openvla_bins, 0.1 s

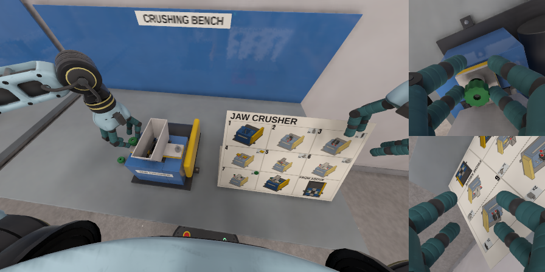R 355 4 292, 1 61 79, -42 -72 55, 36, tips 19 -26 131, 19 26 131, -19 26 131, -19 -26 131. L -253 5 452, 0 61 79, 51 -68 52, 19, tips 19 18 131, 19 -17 131, -19 -20 132, -19 20 132. Camera 549, 0 -61 -79

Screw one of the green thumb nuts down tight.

128 128 128 128 128 128 84 128 128 128 128 128 128 128 128 128 128 128 128 128 128 127 129 132 132 44 128 128 128 128 128 128 128 128 128 128 127 127
